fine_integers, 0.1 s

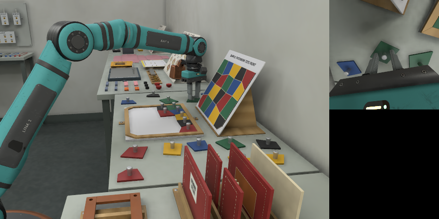R 658 666 21, 0 0 -100, -71 -71 0, 32. Camera 744 -624 383, -16 94 -31, 99 17 -1
65818,66602,2131,-29014,11978,-32,3232

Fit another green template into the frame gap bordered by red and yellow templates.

65811,66553,2081,-28990,12042,-27,3232
